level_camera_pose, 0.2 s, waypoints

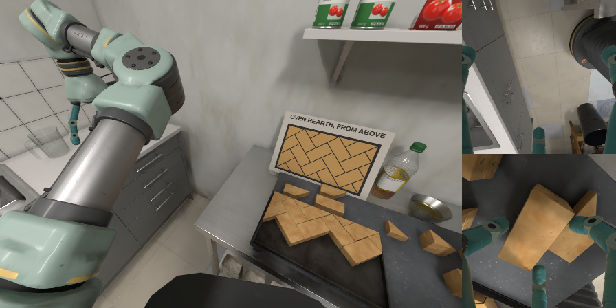R 637 514 102, 3 100 7, -40 7 -92, 77, tips 0 -46 147, 40 23 147, -40 23 146. L -365 247 432, 0 100 0, 99 0 -14, 142, tips 0 82 147, 71 -41 147, -71 -41 147. Base. Camera 627, 0 63 78, 100 0 0
R659629276503600507460507408077t500500500i500500500m500500500 L409562358500600500599500486142t500500500i500500500m500500500 B500500500

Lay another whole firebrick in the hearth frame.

R659630276503600507460507408076i499500500
